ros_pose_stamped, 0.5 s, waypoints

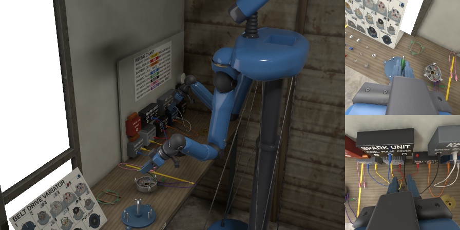R 539 -139 270, 53 9 -84, 17 -99 0, 26. L 331 581 269, 67 22 -71, 31 -95 0, 10. Base. Camera -463 1941 1256, 39 -82 -41, -90 -43 1
right_pose: {position: {x: 0.5387, y: -0.1393, z: 0.2702}, orientation: {x: -0.956, y: -0.081, z: -0.281, w: 0.025}}
right_gripper: {position: 0.0258}
left_pose: {position: {x: 0.3308, y: 0.5806, z: 0.2688}, orientation: {x: -0.913, y: -0.146, z: -0.377, w: 0.061}}
left_gripper: {position: 0.0105}
base: {forward: 0.0000, left: 0.0000, turn_left: 0.000}

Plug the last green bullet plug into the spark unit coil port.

right_pose: {position: {x: 0.5385, y: -0.1397, z: 0.2699}, orientation: {x: -0.956, y: -0.081, z: -0.281, w: 0.025}}
left_pose: {position: {x: 0.4409, y: 0.4570, z: 0.3636}, orientation: {x: -0.865, y: 0.073, z: -0.495, w: -0.041}}
left_gripper: {position: 0.0000}
